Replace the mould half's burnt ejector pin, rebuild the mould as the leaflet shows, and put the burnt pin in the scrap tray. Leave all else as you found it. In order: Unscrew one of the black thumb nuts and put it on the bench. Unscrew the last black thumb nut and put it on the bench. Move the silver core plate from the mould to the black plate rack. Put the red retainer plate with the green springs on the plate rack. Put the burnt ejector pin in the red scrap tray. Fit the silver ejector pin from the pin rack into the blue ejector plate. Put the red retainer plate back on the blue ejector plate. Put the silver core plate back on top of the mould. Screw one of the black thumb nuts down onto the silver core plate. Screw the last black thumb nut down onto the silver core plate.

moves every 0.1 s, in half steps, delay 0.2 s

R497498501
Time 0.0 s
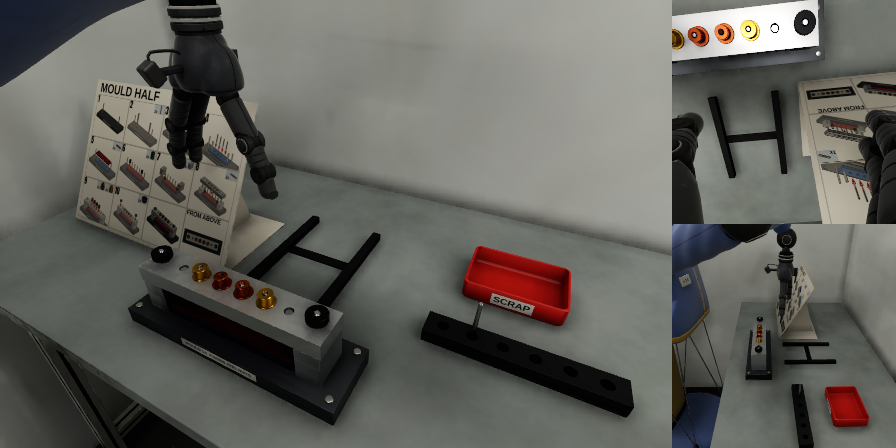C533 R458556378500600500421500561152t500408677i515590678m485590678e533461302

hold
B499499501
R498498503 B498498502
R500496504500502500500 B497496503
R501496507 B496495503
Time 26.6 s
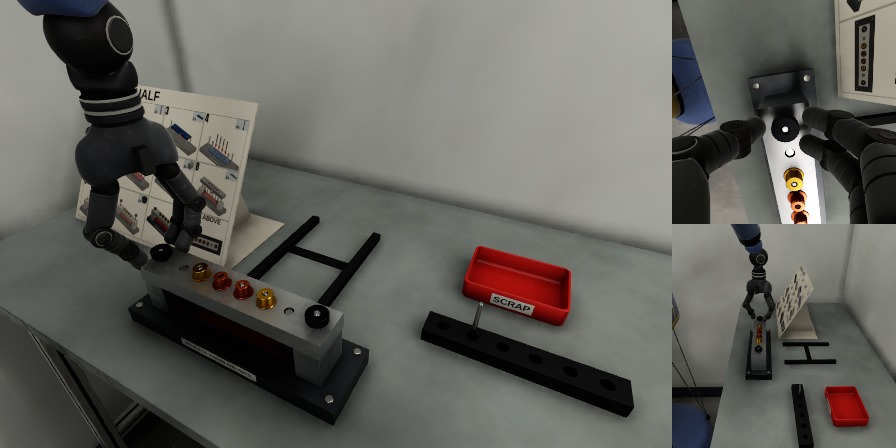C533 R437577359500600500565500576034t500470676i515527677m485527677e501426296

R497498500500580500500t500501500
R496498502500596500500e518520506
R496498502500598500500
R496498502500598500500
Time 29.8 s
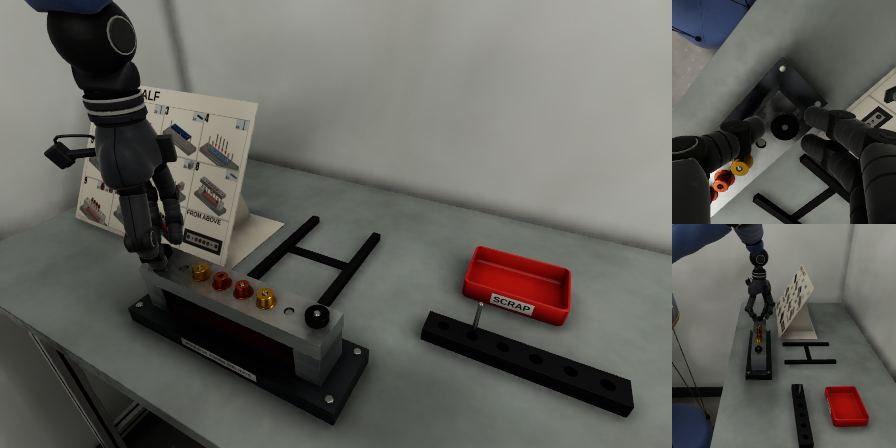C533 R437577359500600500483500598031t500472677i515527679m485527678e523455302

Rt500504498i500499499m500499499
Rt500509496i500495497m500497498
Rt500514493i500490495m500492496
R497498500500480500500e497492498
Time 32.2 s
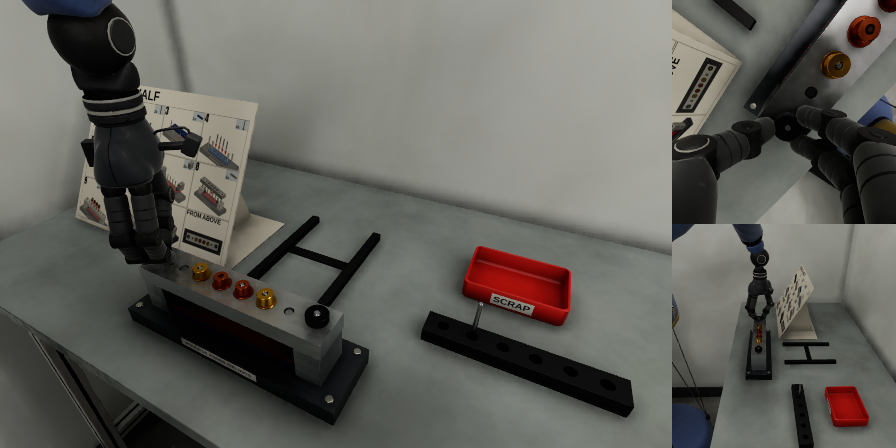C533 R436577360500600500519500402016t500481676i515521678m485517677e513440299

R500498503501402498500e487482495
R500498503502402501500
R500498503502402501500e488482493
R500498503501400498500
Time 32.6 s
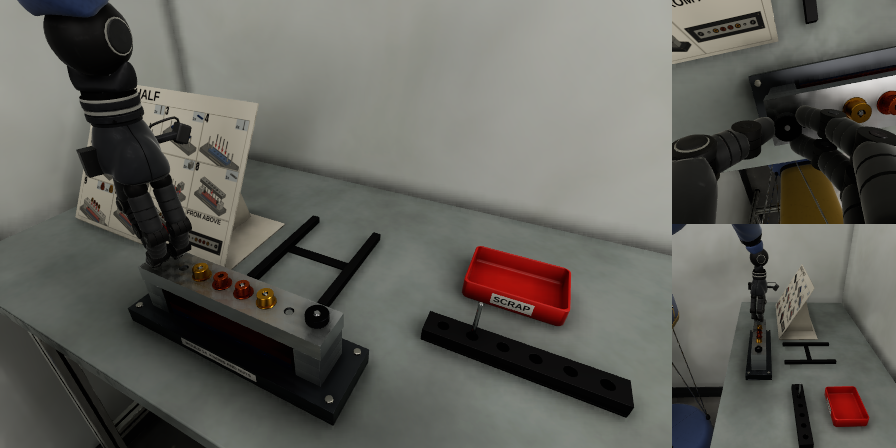C533 R436577359500600499579500439016t500480676i515520678m485517677e509435299

R500498503501400498500
R500498503502402501500e488484493
R500498503502402501500
R499498502500400500500
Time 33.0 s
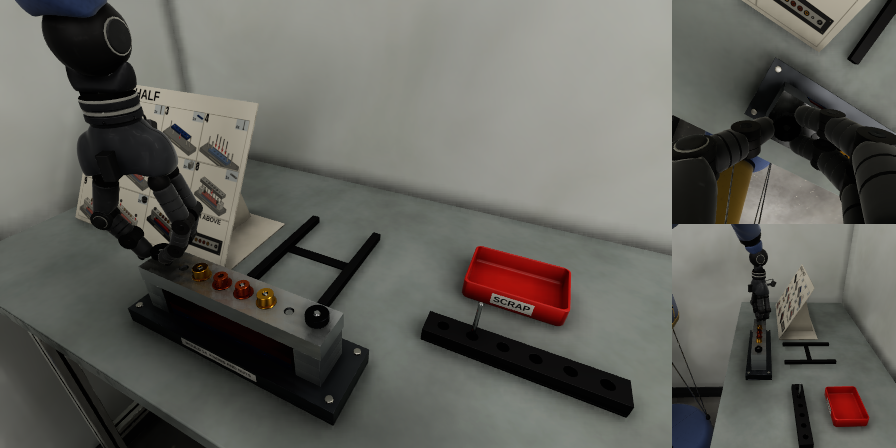C533 R436577358500600499600500499016t500480676i515520678m485517677e506431298

R499498502500402500500t500512495i500490496e484484495
R498498503500428500500t500506498i500495498m500497499
R495494503503466500500t500500499i500501500m500501500
Rt500499500i500502500m500502500
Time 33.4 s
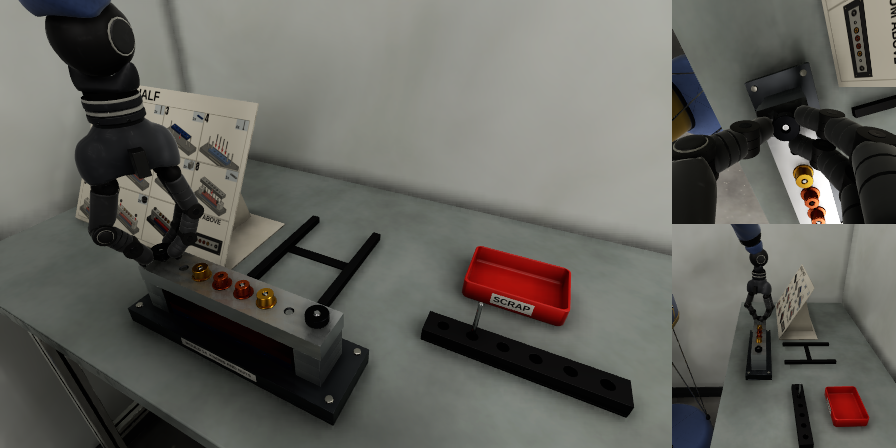C533 R437577358500600499576501565016t500479677i515519678m485516677e502427296

R493496502500500500500t500498500i500503500m500503500
R494496501t500497500i500504500m500504500
Rt500492500i500509500m500510500
Rt500492500m500511501
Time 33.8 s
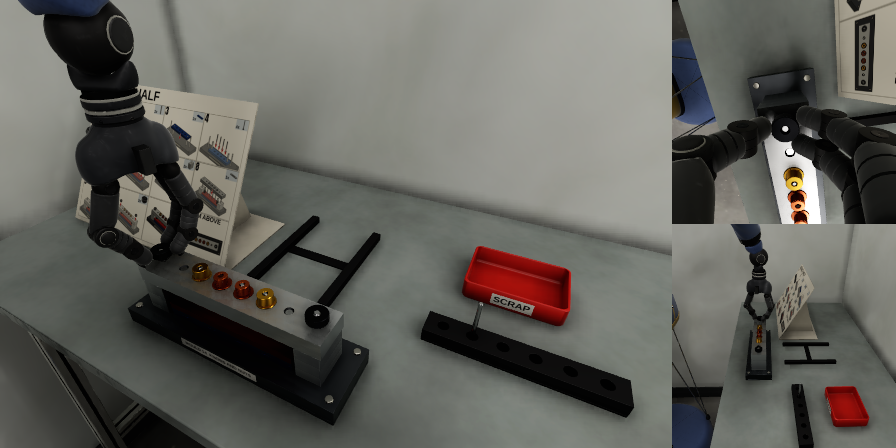C533 R437577359500600500565500576022t500476677i515522678m485519677e501426296

Rt500495500
Rm500503501
R500498497
hold
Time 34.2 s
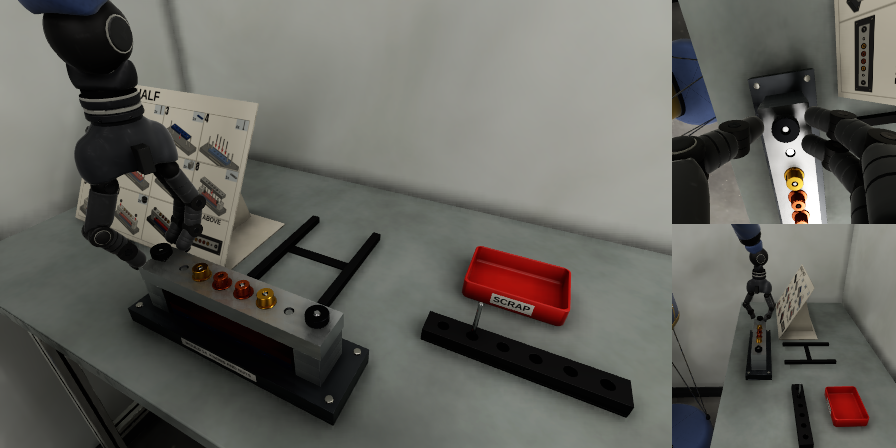C533 R437576359500600500565500576038t500469677i515529678m485530678e501426296

hold
hold
R497498500500540500500
R496498502501580498500e516518505
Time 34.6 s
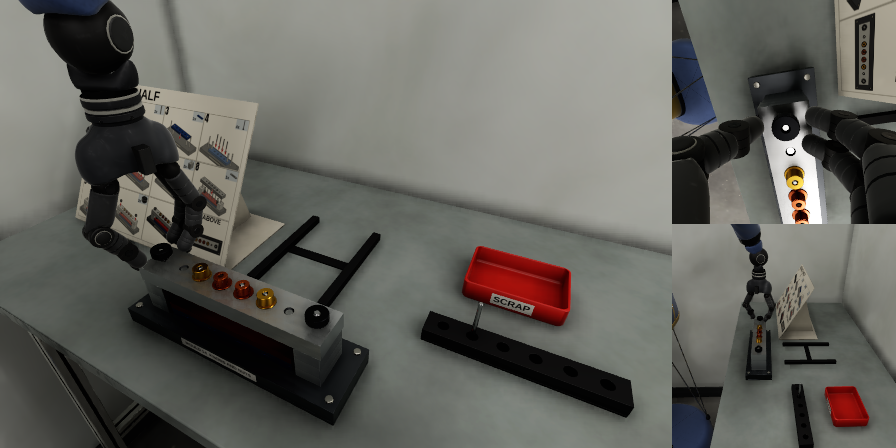C533 R437576358500600500565500576038t500469677i515530678m485530678e501426296

R497498500501598498500
R496498502500598500500e518520506
R496498502500598500500
R496498502500598500500
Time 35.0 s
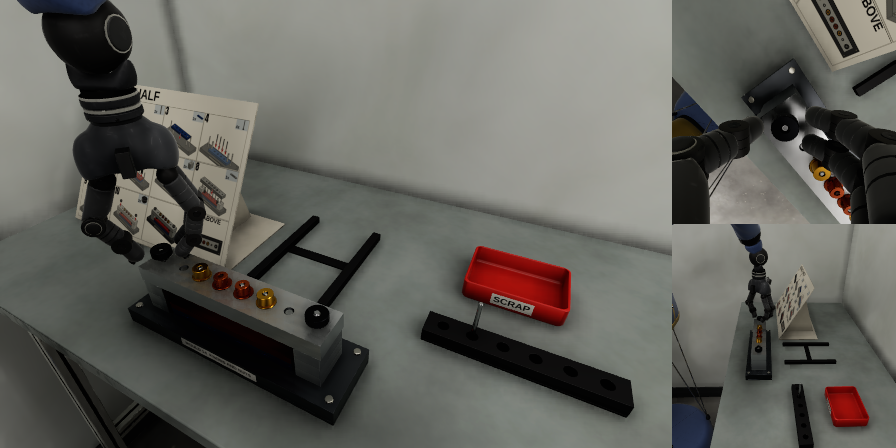C533 R437576359500600500595500530038t500469677i515530678m485530678e504428296

R499498502500600500500e521522506
R499498502500600500500
R498498503501598498500
R499498502501598498500e516522505
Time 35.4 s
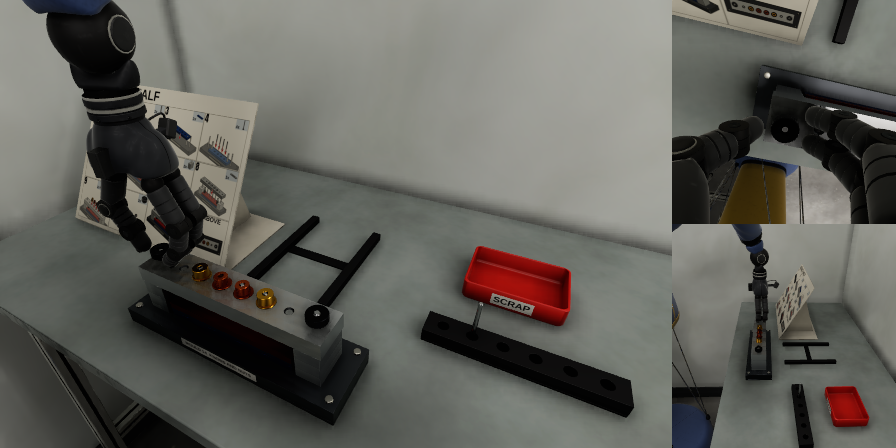C533 R437576359500600500591500458038t500469677i515530678m485530678e508433297

R500498500500598500500
R498496499500598500500e517520501
R500498497500598500500
R498498499500598500500e516522505
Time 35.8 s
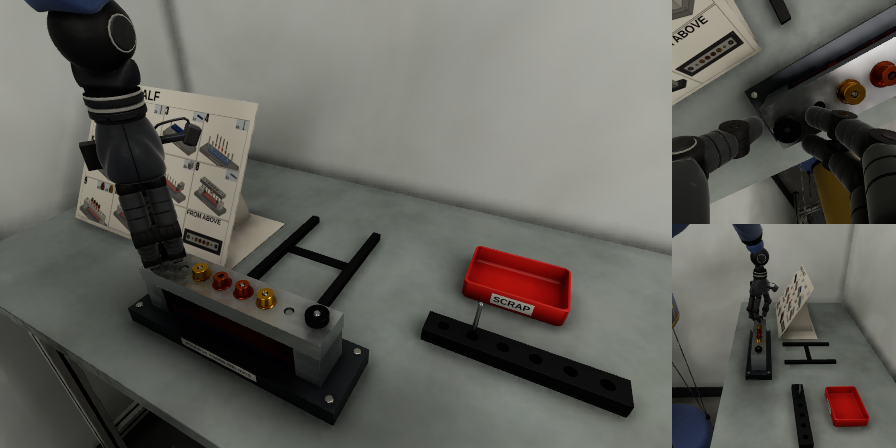C533 R437576360500600500541501409038t500469677i515530678m485530678e511437298

R500500500500598500500
R500498500500600500500e515520504
R498498499500600500500
R498498496500598500500e513520503
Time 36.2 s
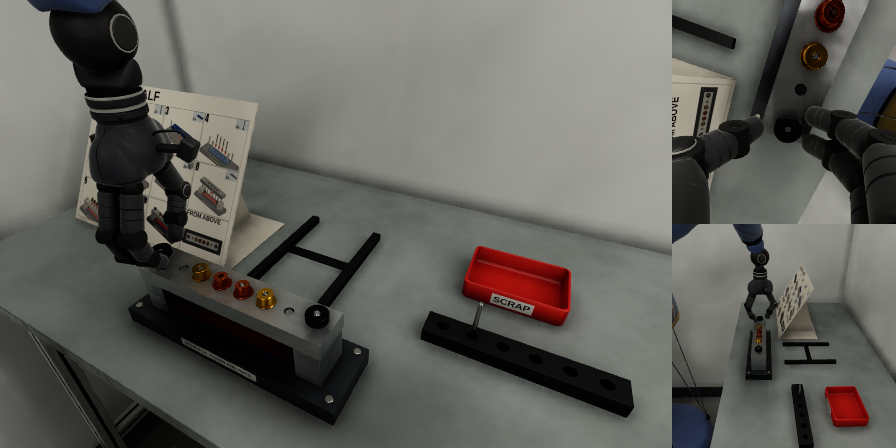C533 R437576360500600501478500402038t500469677i515530678m485530678e515441299

R498500496500598500500
R497498498500598500500
R497498498498598499500e512520504
R497498498498598499500
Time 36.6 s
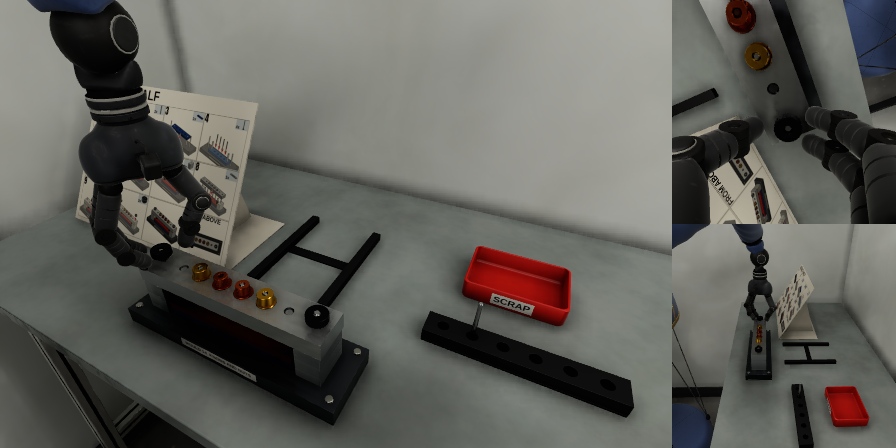C533 R438576359500600501414500449038t500469677i515530678m485530678e517445299

R497496498500598500500e512518501
R497496498500598500500
R498498496500600500500e513520503
R497500498500600500500
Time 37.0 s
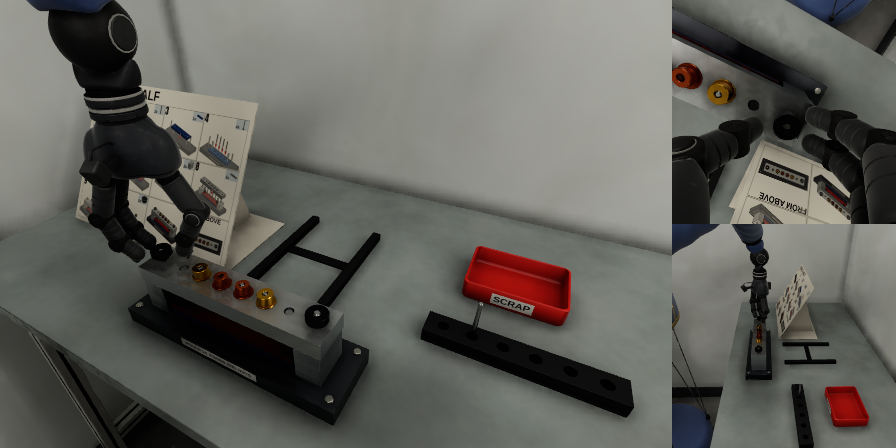C533 R438576359500600500402500519038t500469677i515530678m485530678e519449300

R497498498500598500500e512518501
R497498498500598500500
R494498498500598500500e509518505
R494500498500584500500t500507500i500494500m500493500
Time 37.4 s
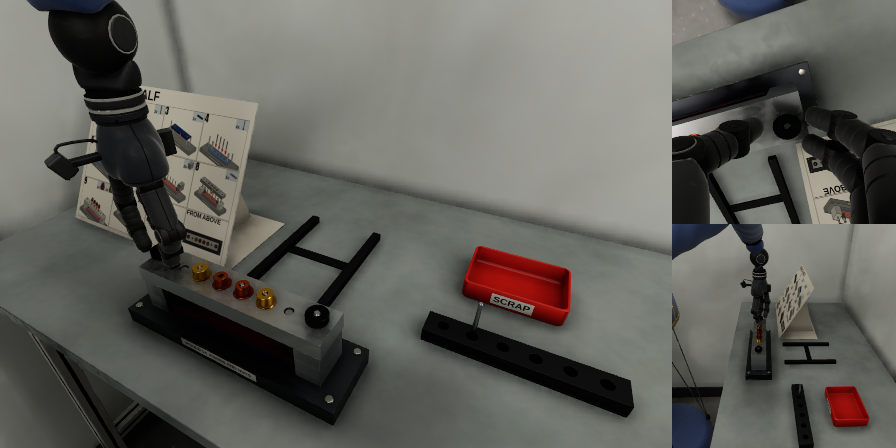C533 R438576359500600500440500580038t500469677i515530678m485530678e522452301

R496500499500548500500t500512500i500488500m500488500
R498502499500518500500t500512500m500488500
Rt500511500i500488500m500489500
Rt500502499i500500499m500499499
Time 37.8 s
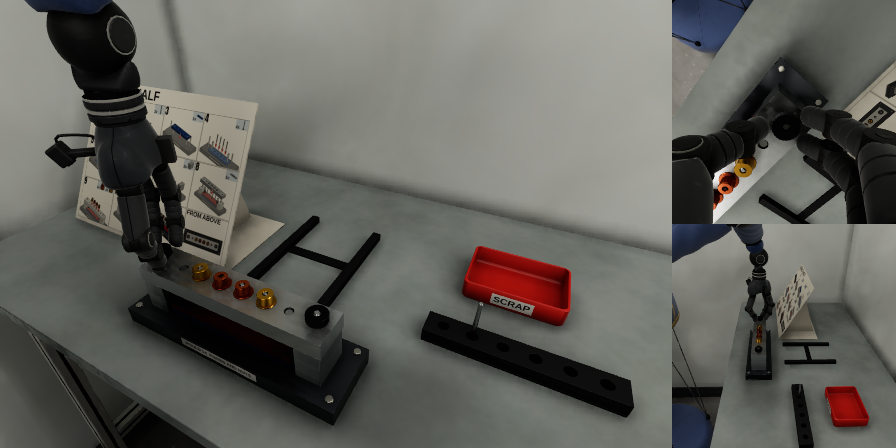C533 R438577359500600500485500599023t500477677i515523678m485522678e523455302

Rt500507496i500496497m500497497
Rt500512494i500491496m500493496
Rt500513494i500490496
R497496500501498498500t500514495i500489497m500492498
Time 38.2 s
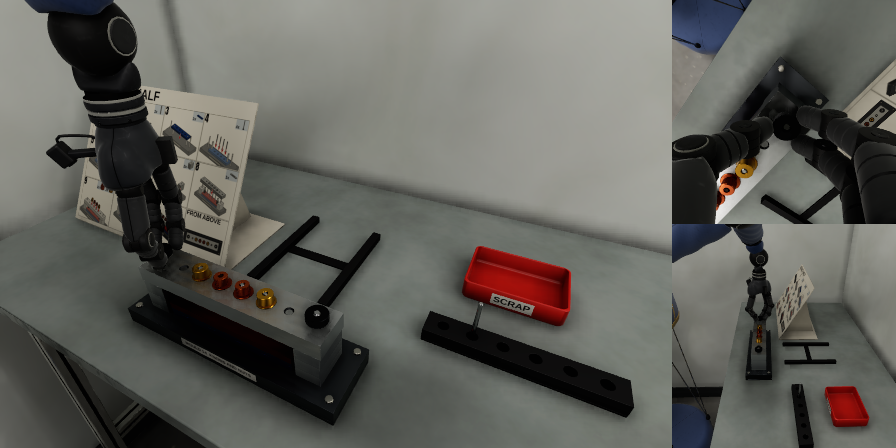C533 R438577359500600500485500599018t500479676i515521678m485518677e523456302

R497496500501468498500
R497496500500428500500e497490495
R499496502500406500500m500492497
R499496502500400500500i500489496e492484494
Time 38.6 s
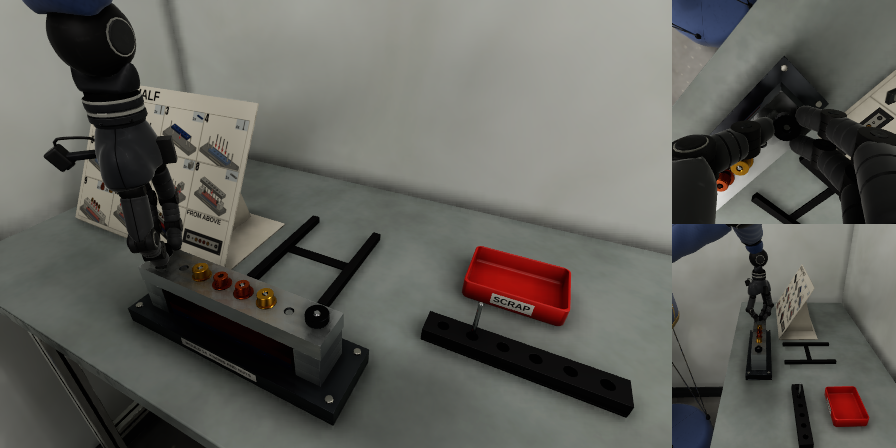C533 R438577359500600500470500595016t500480676i515520678m485517677e523455302

R497496500500400500500
R497496500500402500500e492486497
R499496502500402500500
R499496502501400498500e490482497
